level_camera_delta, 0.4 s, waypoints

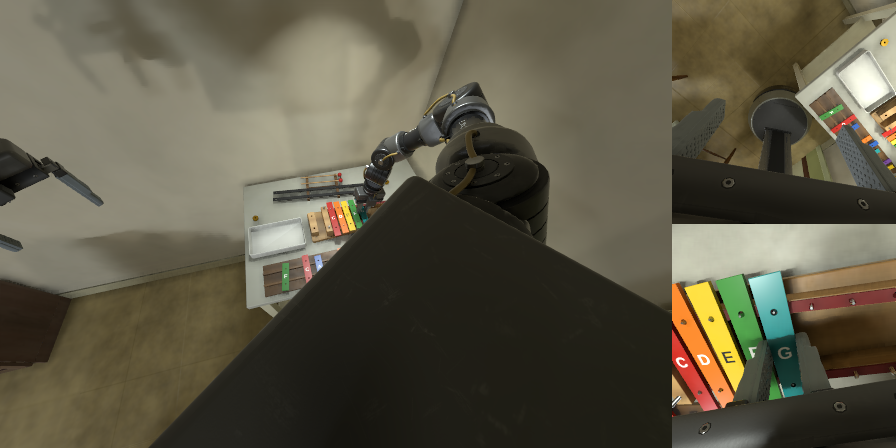R 110 754 554, -17 99 -3, 96 17 23, 24. L -473 313 209, 0 100 0, 66 0 75, 110. Base. Head -49 57. Camera 816, 0 84 54, 100 0 0

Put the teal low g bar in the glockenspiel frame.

R500501499500500500512 L500500500 E501500
